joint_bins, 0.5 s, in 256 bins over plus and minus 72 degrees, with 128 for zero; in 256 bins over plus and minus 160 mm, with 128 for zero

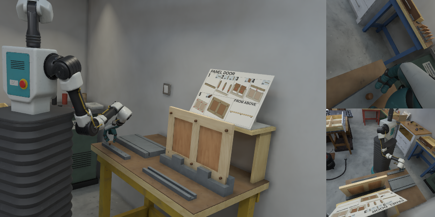R joints 18 4 89 42 -95 -85, 470 -156 47, 17 0 -99, 1 100 1, 32, tips 15 23 125, 24 70 125, 6 70 126, -10 40 66, -21 39 59. Torso joints 460. Base. Camera -1019 -1048 607, 92 34 -19, 36 -93 8

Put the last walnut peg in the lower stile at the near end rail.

127 128 128 128 128 128 86 128 128 128 128 128 128 128 128 128 128 128 128 128 128 128 128 128 128 128
